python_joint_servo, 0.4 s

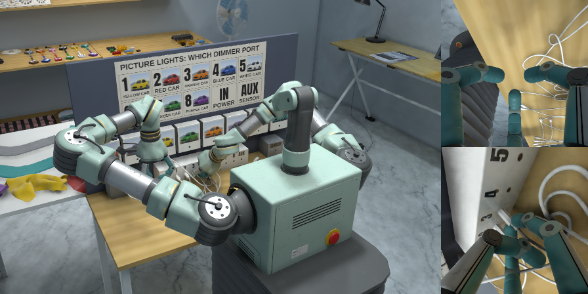R joints 105 17 -130 101 -145 51 107, 625 -48 35, 61 18 -77, -79 21 -58, 14, tips 0 28 101, 6 0 146, -10 0 145. L joints 116 44 -103 113 -105 107 43, 436 204 188, 0 0 -100, 99 17 0, 28, tips 0 22 133, 20 -11 132, -19 -11 133. Torso joints 278. Base. Camera -667 623 924, 76 -45 -47, -51 -86 0
right.servo_j([1.840, 0.296, -2.266, 1.754, -2.537, 0.885, 1.859])
right.gripper.move(0.014)
right.move_thumb(0.000, 0.028, 0.101)
right.move_index(0.006, 0.000, 0.146)
right.move_middle(-0.010, 0.000, 0.145)
left.servo_j([2.033, 0.760, -1.792, 1.973, -1.825, 1.873, 0.744])
left.gripper.move(0.028)
left.move_thumb(0.000, 0.022, 0.133)
left.move_index(0.020, -0.011, 0.132)
left.move_middle(-0.019, -0.011, 0.133)
torso.move(0.278)
base.move(0.000, 0.000, 0.000)

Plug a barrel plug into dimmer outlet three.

right.servo_j([1.841, 0.296, -2.264, 1.738, -2.536, 0.879, 1.854])
right.gripper.move(0.017)
right.move_thumb(0.000, 0.028, 0.103)
right.move_index(0.008, 0.011, 0.148)
right.move_middle(-0.002, 0.011, 0.148)
left.servo_j([2.032, 0.760, -1.793, 1.971, -1.825, 1.873, 0.743])
left.move_index(0.019, -0.011, 0.132)
left.move_middle(-0.019, -0.010, 0.132)
